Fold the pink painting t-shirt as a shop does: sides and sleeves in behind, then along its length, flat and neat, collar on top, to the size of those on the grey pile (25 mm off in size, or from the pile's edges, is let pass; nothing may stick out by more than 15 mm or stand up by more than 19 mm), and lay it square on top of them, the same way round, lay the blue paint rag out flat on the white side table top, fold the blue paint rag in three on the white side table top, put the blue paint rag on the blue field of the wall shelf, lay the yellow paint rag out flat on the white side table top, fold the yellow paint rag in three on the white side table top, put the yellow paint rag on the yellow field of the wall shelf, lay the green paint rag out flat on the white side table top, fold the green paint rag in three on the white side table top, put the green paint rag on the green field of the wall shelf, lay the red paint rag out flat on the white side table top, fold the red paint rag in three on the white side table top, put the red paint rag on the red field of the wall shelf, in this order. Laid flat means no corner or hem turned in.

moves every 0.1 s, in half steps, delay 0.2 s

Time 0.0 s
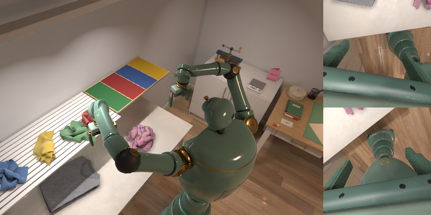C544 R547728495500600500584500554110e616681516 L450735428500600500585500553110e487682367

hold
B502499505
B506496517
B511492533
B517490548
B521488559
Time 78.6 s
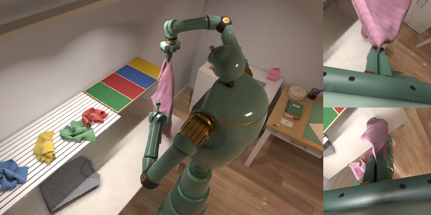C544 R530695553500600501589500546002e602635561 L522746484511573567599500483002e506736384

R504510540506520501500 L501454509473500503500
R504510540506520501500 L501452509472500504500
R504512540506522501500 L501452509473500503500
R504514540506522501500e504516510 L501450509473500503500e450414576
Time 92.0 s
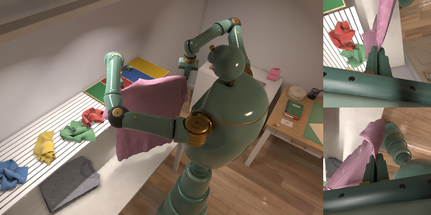C544 R557707527500600501599500489003e619636567 L460705481500600500542500409002e474673417

B513466456
B515459447
B517453439
B518448432
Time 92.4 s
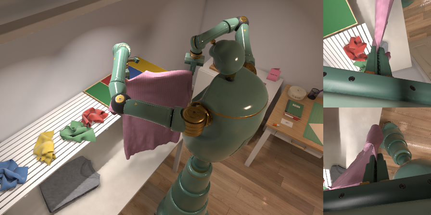C544 R571707544500600501597500478002e639636577 L470705510500600500531500405002e476673447

B519444427
L508498505 B520442425
B521439421
B520440422
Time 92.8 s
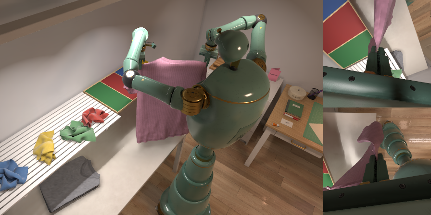C544 R596707566500600501592500460002e665636585 L490705551500600499514499401002e483673482

B521440422
B520443426
B519445429
B518448433
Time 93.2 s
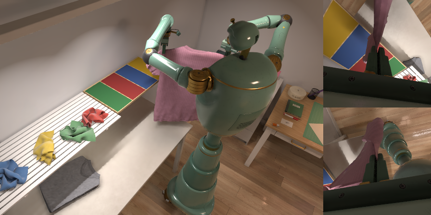C544 R635707589500600500580500440002e706636590 L528705599499600499489499401002e506673534

B516454440
B515460448
B512468457
B510474465
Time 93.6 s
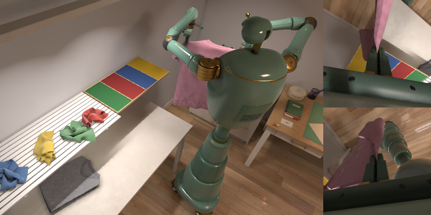C544 R672707599500600500566500425003e741636586 L569705631499600499469499405002e533673572

B507481476
B504490487
hold
hold
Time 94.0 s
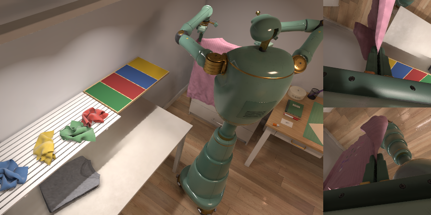C544 R692707601500600501557500418003e760636581 L594705645499600500459499409002e552673591

hold
hold
hold
hold
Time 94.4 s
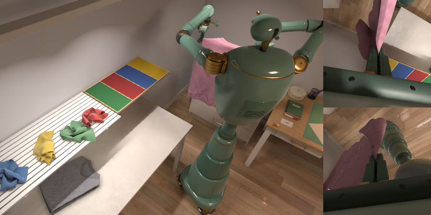C544 R692707601501600501557500418003e760636581 L594705645500600500459500409002e552673591

L502498499500500500500
hold
hold
hold
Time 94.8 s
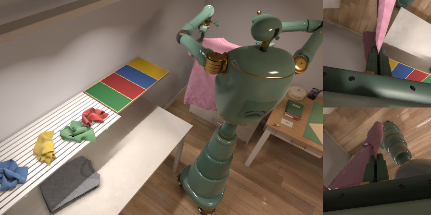C544 R692707601500600501557500418003e760636581 L595705645499600500459499409002e552673591

hold
hold
hold
hold
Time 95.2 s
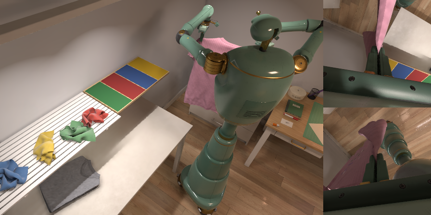C544 R692707601500600501557500418003e760636581 L594705645500600500459500409002e552673591

hold
hold
hold
hold
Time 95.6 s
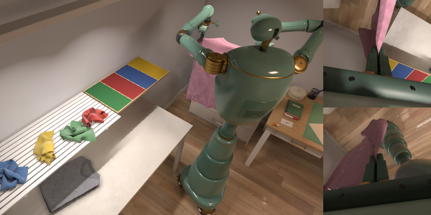C544 R692707601500600501557500418003e760636581 L594705645500600500459500409002e552673591

hold
hold
R499502498 L499504498
R499510498e499506498 L499510498e497502499
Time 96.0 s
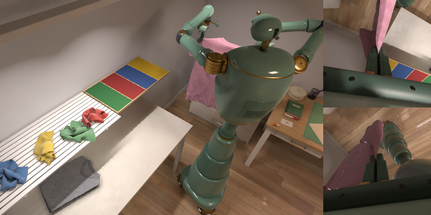C544 R692707601500600501557500418003e760636581 L594705645500600500459500409002e552673591

R502516499e498514497 L500516500e496504498
R502522499e500520496 L500522500e497512499
R500528500e499526498 L499526498e497520499
R499534498e499532498 L499534498e496528498
